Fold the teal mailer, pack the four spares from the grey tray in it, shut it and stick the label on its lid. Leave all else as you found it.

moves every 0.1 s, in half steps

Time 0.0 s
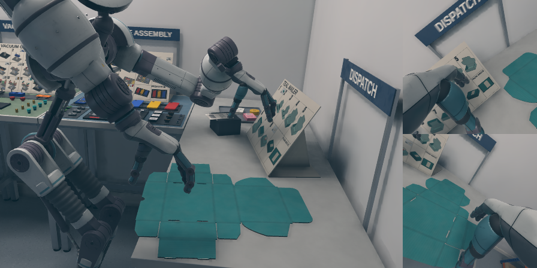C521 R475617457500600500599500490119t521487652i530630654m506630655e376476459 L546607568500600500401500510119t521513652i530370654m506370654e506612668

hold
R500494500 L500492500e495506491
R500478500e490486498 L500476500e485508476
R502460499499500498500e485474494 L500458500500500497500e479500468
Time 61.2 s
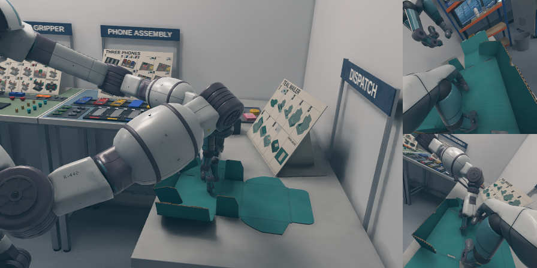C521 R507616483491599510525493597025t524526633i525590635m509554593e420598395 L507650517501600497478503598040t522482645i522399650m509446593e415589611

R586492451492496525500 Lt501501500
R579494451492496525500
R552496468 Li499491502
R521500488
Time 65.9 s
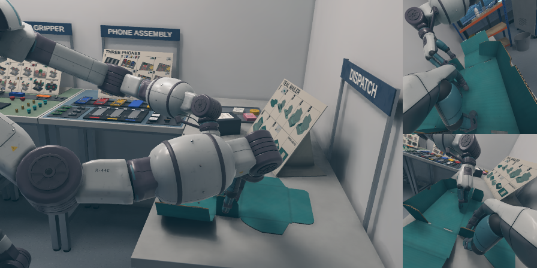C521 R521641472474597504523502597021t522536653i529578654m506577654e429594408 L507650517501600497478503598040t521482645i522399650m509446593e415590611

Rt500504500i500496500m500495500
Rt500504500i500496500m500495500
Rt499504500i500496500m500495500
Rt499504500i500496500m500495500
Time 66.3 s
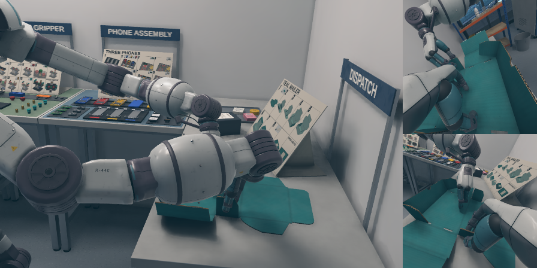C521 R521641472474597504523502597011t521540653i529573654m506571655e429594408 L507650517501600497478503598040t521482645i522399650m509446593e415590611

Rt500504500i500496500m500495500
Rt500504500i500496500m500495500
Rt500504500i500495500m500496500
Rt500499500i500495500m500500499
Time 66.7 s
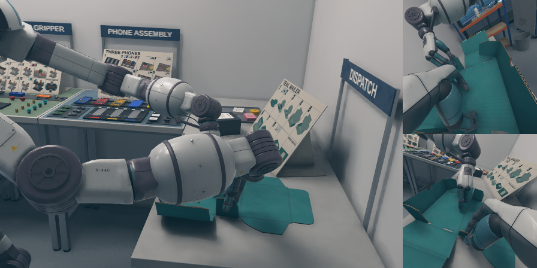C521 R521641472475597504523502597004t521543654i529568655m506567655e429593408 L507650517501600497478503598040t521482645i522399650m509446593e415590611

Rt500502500i501500500m500498499
Rt501512496i500495497m500495497
Rt502522493i500489495m501491497
Rt503526490i499486494m501489495
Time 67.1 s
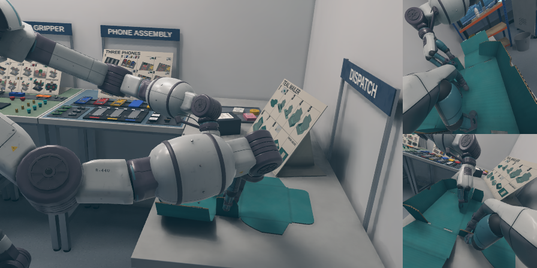C521 R521641473475597504523501597000t521546653i530564653m506567655e429594408 L507650517501600497478503598040t521482645i522399650m509446593e415590611

Rm501488495
Rm501488494 Li500491501
R503504497499500498500
R496502498497500490500
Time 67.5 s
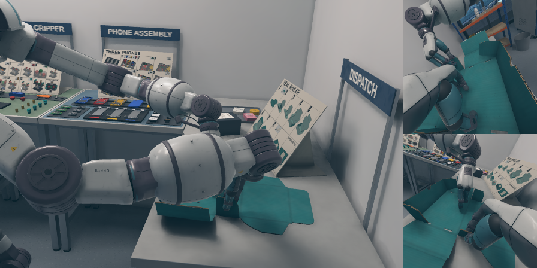C521 R521641473476597504522501597000t521547653i529564653m506567655e429594408 L507650517501600497478503598040t521482645i521399650m509446593e415590611

R488498502496500480500
R481496502496500473500
R477496503496500470500 Li500491502
R473498504493502467500
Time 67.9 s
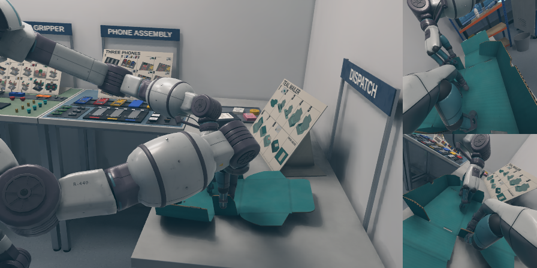C521 R518639473494600501522500597000t521547652i529564653m506567655e421599398 L507650517501600497478503598040t521482645i522398650m509446593e415590611

R469502507494500464500
R465504508495500463500
R465506508494500461500 Li499492501
R465510508492500462500
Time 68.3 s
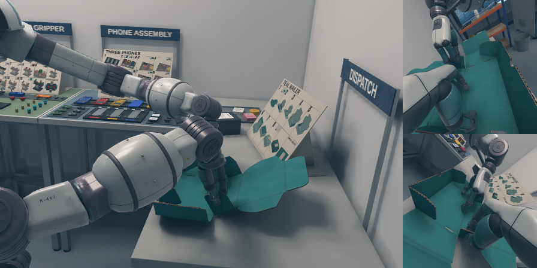C521 R513638474526597495523499597000t520547652i529564653m506566655e410606387 L507650517501600496479504598040t521482645i522398650m509446593e415590611

R465514508494498464500
R465518508495498463500
R465520508495500463500
R467524507494500464500
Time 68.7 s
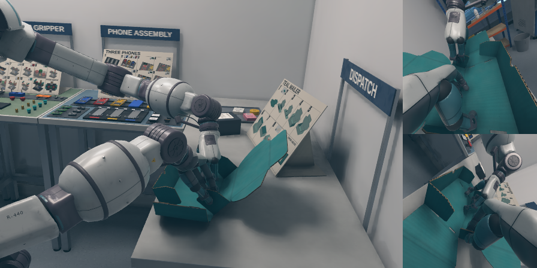C521 R507639476552585491522497597000t520547652i529564653m506566654e398612380 L507650517501600496479504598040t521482645i522398650m509446593e415590611

R468528505494500464500 Li499493500
R470532504492500462500
R471536506492500462500 L497520500
R475538505494500464500 L490480500i499494501
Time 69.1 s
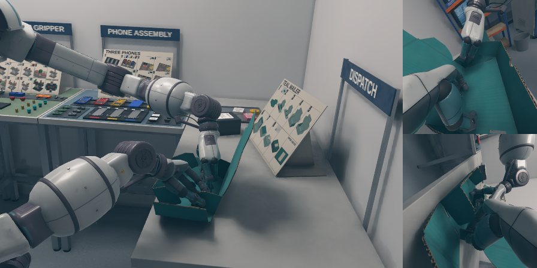C521 R501642477574566487521496598000t519547652i529564653m506566654e384620377 L506650517501600497479503598042t521482645i521395650m509446593e415590611

R480534504496500470500t506523491i500487494m500490496 L481436502505498503500t501501501
R488526502496500483500t505524490m500491496 L482400510499494506500t501502502i500502500e499454534
L482406520493488511500t501501502i501506499e492458538
L484438531487482516500t500501502i501506499
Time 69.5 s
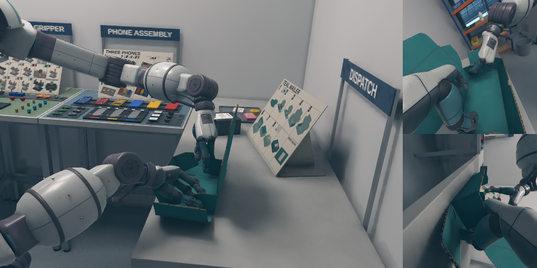C521 R500644477581556486520496598000t519547652i528564653m506566654e376626378 L502631520496600495472504596043t522484647i521396650m509446593e414582618

L489466537482476520500t500501502
L492484540479474522500t500501501i500502500
R500512497 L493492539479474522500
R500512497 L491498536481474521500
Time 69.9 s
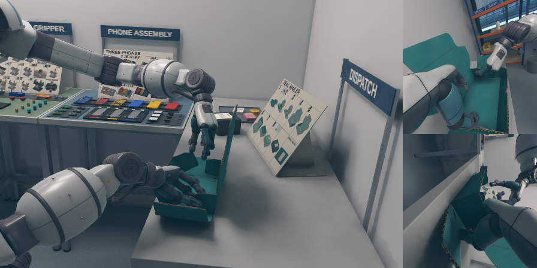C521 R500644478581557486520496598000t519547652i528564653m506566654e375626378 L500627527485597481456511589042t522485649i521399650m509446593e407583626

L492496535481474521500
L491500536479474522500
L493502536479474522500
L493502539481474521500e462502529
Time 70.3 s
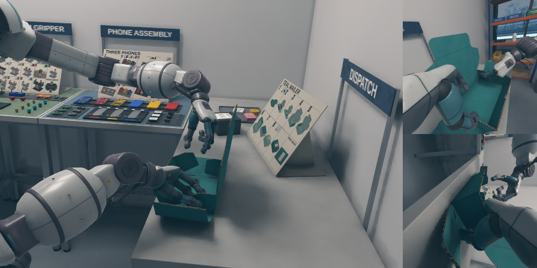C521 R500644477581557486520496598000t519547652i528564653m506566654e375625378 L497625533476590464437515577042t522485649i521399650m509446593e400585632

L492500538481474521500e460500530
L490500539480474519500e457502530
L489504537481474521500e456508528
L492498538481474521500e456504528
